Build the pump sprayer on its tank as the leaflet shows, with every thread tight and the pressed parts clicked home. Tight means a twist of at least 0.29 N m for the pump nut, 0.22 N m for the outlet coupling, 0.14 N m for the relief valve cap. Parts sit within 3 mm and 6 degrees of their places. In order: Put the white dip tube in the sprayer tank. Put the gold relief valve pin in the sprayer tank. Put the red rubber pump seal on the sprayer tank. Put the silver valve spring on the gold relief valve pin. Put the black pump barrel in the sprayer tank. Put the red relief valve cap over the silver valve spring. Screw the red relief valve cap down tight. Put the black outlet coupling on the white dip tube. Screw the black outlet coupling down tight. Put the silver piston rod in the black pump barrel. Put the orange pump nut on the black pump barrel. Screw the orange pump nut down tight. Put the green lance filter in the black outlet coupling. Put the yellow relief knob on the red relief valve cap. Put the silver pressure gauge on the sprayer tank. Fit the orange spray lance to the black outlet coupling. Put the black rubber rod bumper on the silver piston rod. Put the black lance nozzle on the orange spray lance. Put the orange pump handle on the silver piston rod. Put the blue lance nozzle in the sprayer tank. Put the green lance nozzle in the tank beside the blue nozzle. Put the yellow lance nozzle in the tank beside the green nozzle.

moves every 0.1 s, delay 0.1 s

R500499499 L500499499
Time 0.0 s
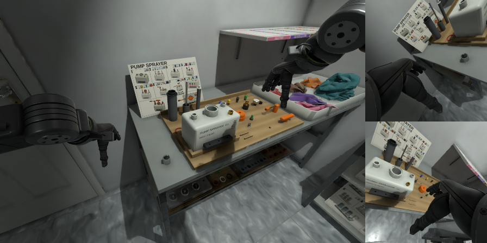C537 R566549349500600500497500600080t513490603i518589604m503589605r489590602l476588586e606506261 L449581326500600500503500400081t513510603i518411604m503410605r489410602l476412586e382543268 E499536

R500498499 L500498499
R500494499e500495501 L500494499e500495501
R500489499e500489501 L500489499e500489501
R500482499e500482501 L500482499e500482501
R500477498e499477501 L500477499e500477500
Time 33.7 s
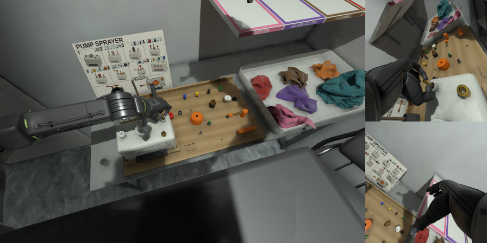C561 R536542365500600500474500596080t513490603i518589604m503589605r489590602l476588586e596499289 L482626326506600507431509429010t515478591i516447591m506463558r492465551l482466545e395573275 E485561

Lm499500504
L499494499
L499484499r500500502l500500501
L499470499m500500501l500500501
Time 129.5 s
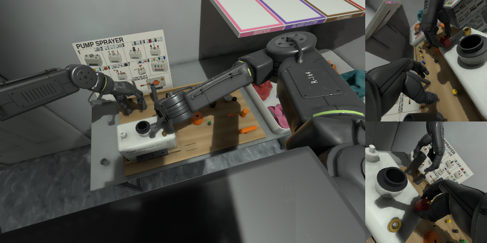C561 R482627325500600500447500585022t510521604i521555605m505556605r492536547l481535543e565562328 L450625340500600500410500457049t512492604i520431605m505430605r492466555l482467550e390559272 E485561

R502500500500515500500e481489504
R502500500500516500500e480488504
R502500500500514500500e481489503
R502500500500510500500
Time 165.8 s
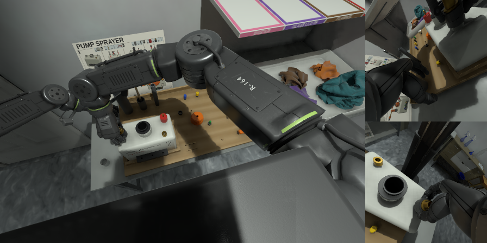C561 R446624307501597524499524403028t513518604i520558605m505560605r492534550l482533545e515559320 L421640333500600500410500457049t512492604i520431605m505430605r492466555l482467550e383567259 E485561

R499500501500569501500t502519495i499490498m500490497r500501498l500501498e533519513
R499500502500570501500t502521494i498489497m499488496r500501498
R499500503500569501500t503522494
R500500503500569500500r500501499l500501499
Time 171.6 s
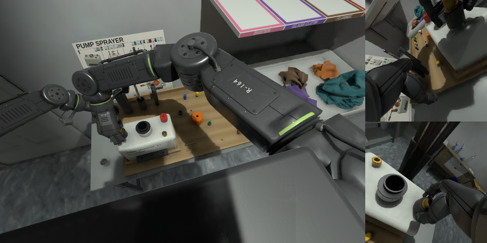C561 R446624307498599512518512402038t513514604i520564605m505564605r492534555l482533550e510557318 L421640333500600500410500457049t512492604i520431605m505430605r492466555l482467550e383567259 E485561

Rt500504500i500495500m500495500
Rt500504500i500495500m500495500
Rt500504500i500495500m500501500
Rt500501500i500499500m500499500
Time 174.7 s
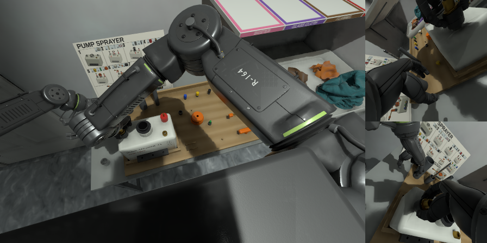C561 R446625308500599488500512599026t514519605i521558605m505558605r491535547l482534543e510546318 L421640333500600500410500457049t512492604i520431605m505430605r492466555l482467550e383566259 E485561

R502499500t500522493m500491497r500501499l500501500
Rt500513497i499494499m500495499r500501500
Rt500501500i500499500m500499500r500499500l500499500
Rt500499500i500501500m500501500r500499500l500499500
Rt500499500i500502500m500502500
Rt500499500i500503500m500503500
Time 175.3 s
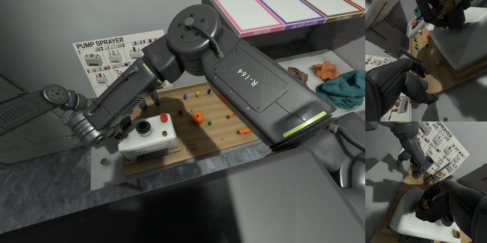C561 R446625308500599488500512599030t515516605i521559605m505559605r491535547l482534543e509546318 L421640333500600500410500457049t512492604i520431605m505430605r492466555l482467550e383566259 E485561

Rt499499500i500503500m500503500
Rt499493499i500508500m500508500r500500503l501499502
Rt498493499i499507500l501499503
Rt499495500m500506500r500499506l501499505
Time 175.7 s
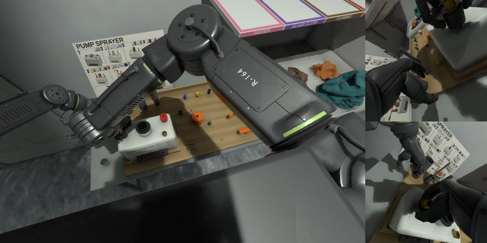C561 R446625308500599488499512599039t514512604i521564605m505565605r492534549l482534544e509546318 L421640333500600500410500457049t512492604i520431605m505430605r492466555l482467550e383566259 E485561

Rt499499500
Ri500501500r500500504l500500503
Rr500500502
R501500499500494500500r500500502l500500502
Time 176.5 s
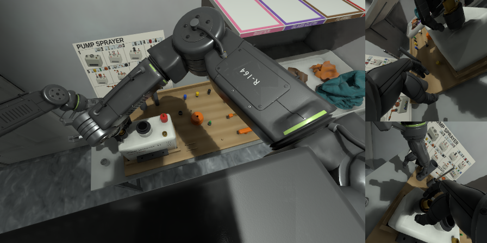C561 R446625308504599489474512596046t513510604i520568605m505569605r492534555l482533550e516551322 L421640333500600500410500457049t512492604i520431605m505430605r492466555l482467550e383567259 E485561

R501498499502435503500e544514518
R501499499502433503500
R501499497501432503500
R502499498500434503500
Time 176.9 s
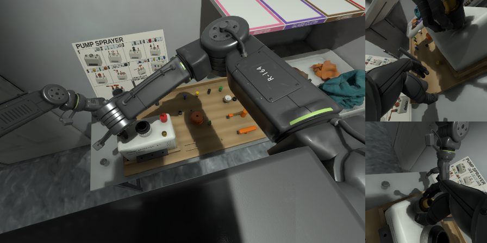C561 R446624307508600496414509550046t513510604i520568605m505569605r492534555l482533550e529553327 L421640333500600500410500457049t512492604i520431605m505430605r492466555l482467550e383567258 E485561

R502499498500440504500
R501498500499445504500
R500498500499447504500e506521501
R500498501498446503500
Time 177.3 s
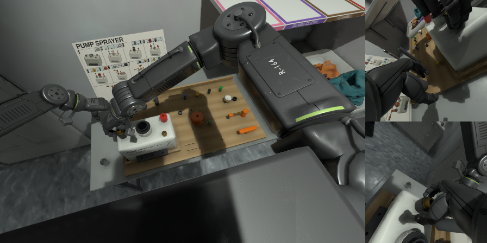C561 R446624307507600502402507479046t513510604i520568605m505569605r492534555l482533550e532550328 L421640333500600500410500457049t512492604i520431605m505430605r492466555l482467550e383567258 E485561

R501499500497443503500
R502499499497438503500
R501500498497437503500
R501500497497440502500e456512481
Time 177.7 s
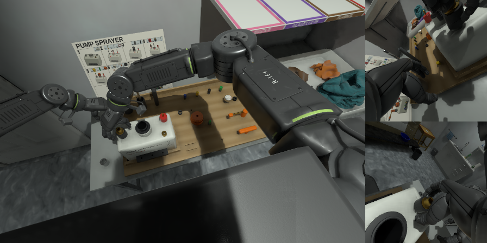C561 R446624307502600503439503421046t513510604i520568605m505569605r492534555l482533550e527565325 L421639332500600500410500457049t512492604i520431605m505430605r492466555l482467550e382567258 E485561

R501499497497453501500
R501499498499472500500
R502499499500488500500
hold
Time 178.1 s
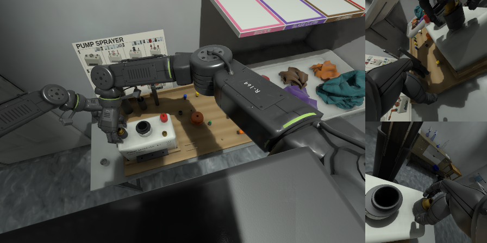C561 R446624307500600499486499401046t513510604i520568605m505569605r492534555l482533550e518566321 L421640333500600500410500457049t512492604i520431605m505430605r492466555l482467550e383567258 E485561

hold
hold
Rt500506500i500495500m500495500
R501500500
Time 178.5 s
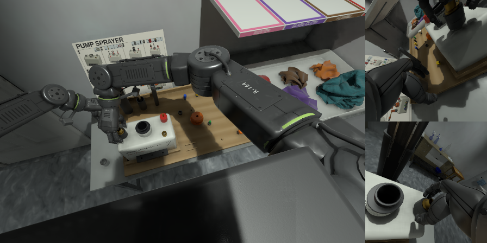C561 R446624307500600500487500401044t513511604i520567605m505568605r492534555l482533550e518566321 L421640333500600500410500457049t512492604i520431605m505430605r492466555l482467550e383567258 E485561

Ri500495500m500495500
Rt500504500i500495500m500495500
Rt500504500i500495500m500495500
Ri500496500m500495500
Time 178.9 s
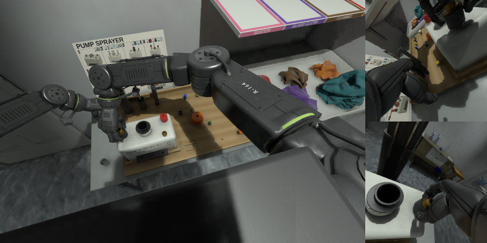C561 R446624307500600500487500401033t513516604i520561605m505562605r492534555l482533550e518566321 L421640333500600500410500457049t512492604i520431605m505430605r492466555l482467550e383567258 E485561

Rt500504500i499500500m501500500
Rt500499500m500499500
Rt500507499i499496500m500496499r500500499l500500499
Rt501515496i499491498m499491497r500500497l500500498
Rt502522494i499488497m500488496l501500498
Rl501500498
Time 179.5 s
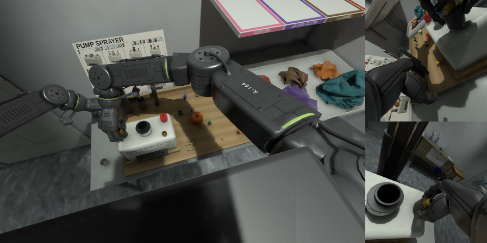C561 R446625307500600500487500401026t513520604i520559605m505559605r492534552l483533547e518566321 L421640333500600500410500457049t512492604i520431605m505430605r492466555l482467550e383567258 E485561

Rt502521494i499488497m500488496r500500498l501501498
Rr500500498
R501499499500506500500r500500498l500500498
R501499499500518500500r500500498l500500498e514497507
R501500500501534500500
R502500500501550500500t502522493r500500498l500500498
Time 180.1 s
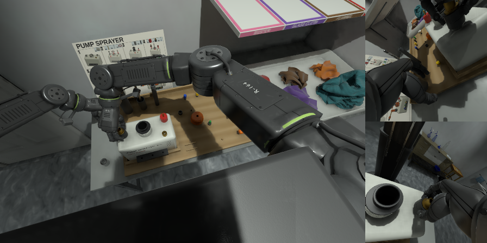C561 R446625307500600500475500403026t513520604i520558605m505559605r492534550l482533545e522565323 L421640333500600500410500457049t512492604i520431605m505430605r492466555l482467550e383567258 E485561

R502500500500557501500e541484517
R502500501499554501500
R502500501499545501500r500501499l500501499
R502500501499534501500
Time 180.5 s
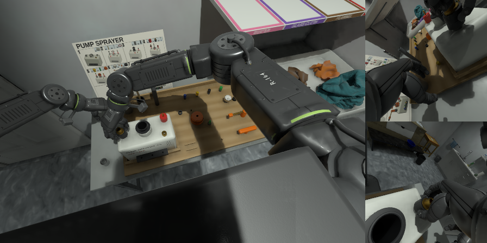C561 R446624308501600501418501442026t513520604i521559605m505559605r492534549l482534544e533558328 L421639333500600500410500457049t512492604i520431605m505430605r492466555l482467550e383567259 E485561

R502500500500524501500
R502500500500516501500
R501499500500511500500r500501499l500501499e496484500
R502499500500508500500
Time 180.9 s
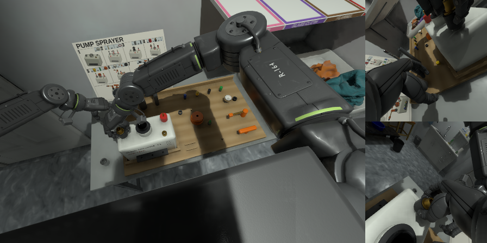C561 R446624308500600500407500462026t513520604i521559605m505559605r492534548l482534543e534551329 L421639333500600500410500457049t512492604i520431605m505430605r492466555l482467550e383567259 E485561

R502499500500505500500
hold
hold
hold
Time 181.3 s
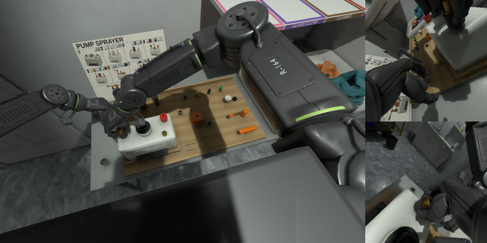C561 R446625307500600500405500467026t513520604i521559605m505559605r492535547l482535542e534549329 L421640333500600500410500457049t512492604i520431605m505430605r492466555l482467550e383567259 E485561

R502499500500509500500e502503501
R502500500500518500500e503502501
R502500500501524500500
R502500500501525500500
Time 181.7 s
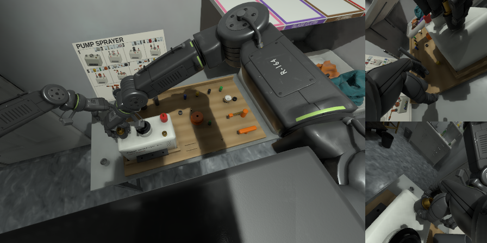C561 R446625307500600499402500479026t513520604i521559605m505559605r492535547l482535542e535549329 L421640333500600500410500457049t512492604i520431605m505430605r492466555l482467550e383567259 E485561

R502500500501525500500
R501500501500526500500t504520494i497487497r499501500
R501500501500526501500
R501500501500526500500
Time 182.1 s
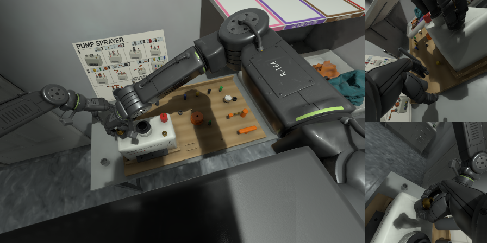C561 R446625307501600500400501509026t510520604i521559605m506560605r492536547l482535542e536554329 L421640333500600500410500457049t512492604i520431605m505430605r492466555l482467550e383567259 E485561

R502500501501526500500t507521493
R502500502501525500500
R502500502501520500500t511522494
R503500502500513500500e494504498
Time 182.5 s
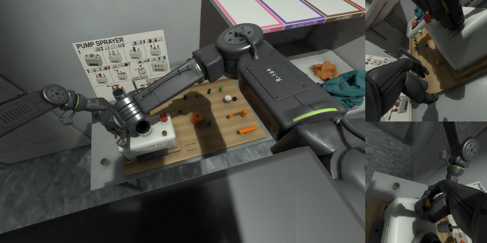C561 R446625308500600500407500538026t508520604i520557605m506560605r491536547l482535542e535560328 L421640333500600500410500457049t512492604i520431605m505430605r492466555l482467550e383567259 E485561

R503500502500507500500
Rt513521493i497490496
hold
hold
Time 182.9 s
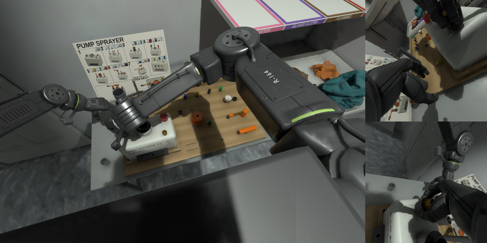C561 R446625307500600499411500545025t510521604i520557605m506561605r491536547l482535542e534560328 L421640333500600500410500457049t512492604i520431605m505430605r492466555l482467550e383567259 E485561

hold
R503501502501506499500t512521493i498489497m498486495
R503501502501511499500
R503500502500512499500
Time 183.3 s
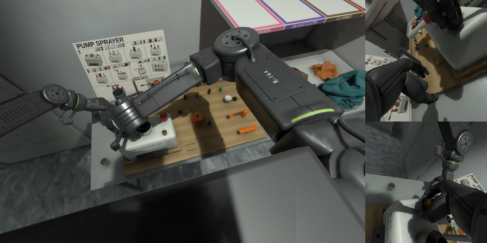C561 R446625307500600500414500550025t510521604i520557605m506561605r491536547l482535542e533560328 L421640333500600500410500457049t512492604i520431605m505430605r492466555l482467550e383567259 E485561

R503500502500510500500t513521493
hold
hold
hold
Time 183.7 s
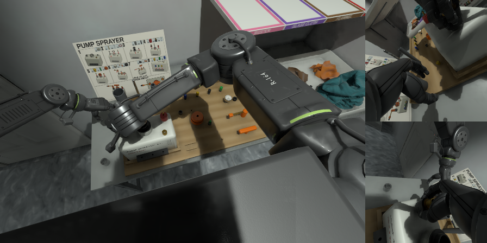C561 R446624308500600500416500555025t511521604i520557605m506561606r491536547l482535542e533561328 L421640333500600500410500457049t512492604i520431605m505430605r492466555l482467550e383567259 E485561

Rt510516496i498492498m499489497 L505483504t500497500i499503500m500503500
R504499502t503505499i499497499m500496499 L509466510t500491500i499509500m500508500
R504490502t500499500i500501500m500501500 L518451521t500488500i500511500m500512500
R505479503t500499500i500501500 L528446531t501495500i500502500m500501500
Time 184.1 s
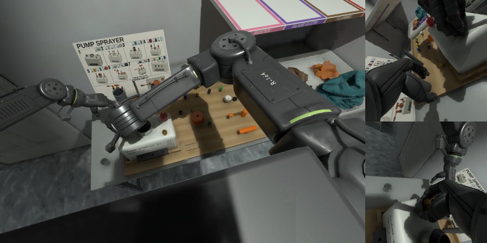C561 R446623308500600500417500556029t511519604i521559605m506562606r491536547l482535542e533561328 L425628338500600500410500457031t512483604i520439605m505439605r492466555l482467550e383564261 E485561

R511469506500500500500t500499500i500502500m499502500 L538448540t501487497i500506499m500505498r500500498l500500498e520481538
R520466511500497500500t500499500i499501500m500503500 L544454545t500498500i500503500m500503500r500500501l501500500e528481545
R536472521500495499500t500494500i500506500m500506500r500500501l500499501 L547463548t500498500r500500501e536486548
R550480531500494499500t501491500i499508500m500506499r500500503l500498504e561477506 L547472547t500500501i500500501m500500501r500500501l500500501e542490549
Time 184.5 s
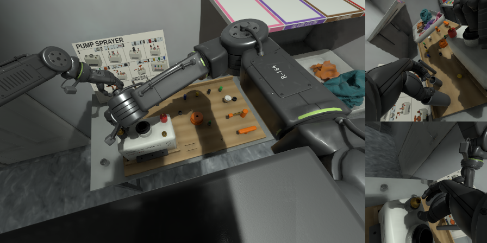C561 R454613313500600500415500553036t511516604i521563605m506566606r491536548l481535543e540554329 L439613353500600500410500457024t513479604i520442605m505442605r492466556l483467550e391557275 E485561

R561490538500493500500t501493500i500507500r500499503l500499503e574483503 L540485540t501486497i499506499m500505499r500500498l500500499
R565499539500493500500m499501500r500498505l501499505e576489496 L531497530t500497500i500501500m500502500r500500499l499500500
R563513537500492500500i500502500r500499503e570498491 L518503516t500503500i500499500m500500501r500500501l500500501
R556526533500493499500r500500503e559506488 L508503506t499508502m500498501r500500501l500500501
